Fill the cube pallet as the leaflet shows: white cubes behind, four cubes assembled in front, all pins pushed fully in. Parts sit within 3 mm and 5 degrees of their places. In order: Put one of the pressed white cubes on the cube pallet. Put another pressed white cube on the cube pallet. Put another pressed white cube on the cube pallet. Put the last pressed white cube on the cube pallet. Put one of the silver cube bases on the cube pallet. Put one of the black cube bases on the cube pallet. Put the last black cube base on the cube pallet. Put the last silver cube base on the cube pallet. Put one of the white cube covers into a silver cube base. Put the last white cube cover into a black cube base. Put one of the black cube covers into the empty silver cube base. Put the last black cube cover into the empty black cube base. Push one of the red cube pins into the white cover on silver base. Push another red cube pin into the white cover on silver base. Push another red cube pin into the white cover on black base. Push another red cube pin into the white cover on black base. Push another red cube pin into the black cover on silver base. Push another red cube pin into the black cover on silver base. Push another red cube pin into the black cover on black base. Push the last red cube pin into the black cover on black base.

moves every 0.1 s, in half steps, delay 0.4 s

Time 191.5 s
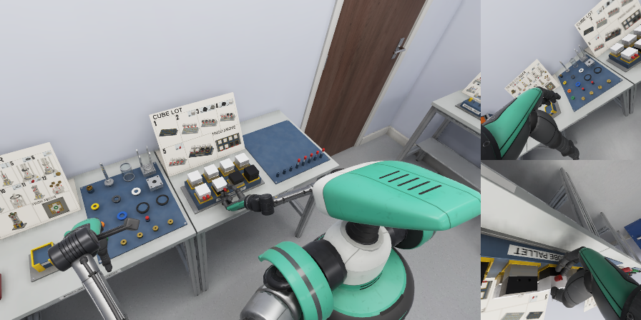C546 R500736432441500581459586470030t515522624i524567624m507567625r490541563l479539557e614707425 L422670330501600499552499415096t515512623i521394624m504394625r487393622l472396602e490649255

R524500474498502499500r500499501
R538498477491506501500i501501500
R547492503481514503500i501497499e534498508
R553490529472518503500
R555490539468520504500
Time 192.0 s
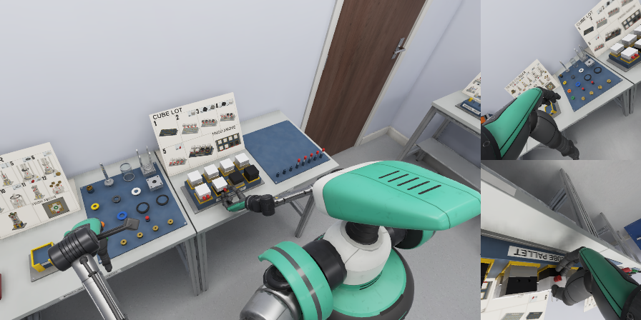C546 R501736431441500581459586470027t515526624i523570626m507567625r490541565l479540559e615707425 L422670331501600499552499415096t515512623i521394624m504394625r487393622l472396602e490649255

R556490542466522503500i500499500
R557488540468522504500
R557490540468522504500
R558490542466522503500
R557488544466522503500
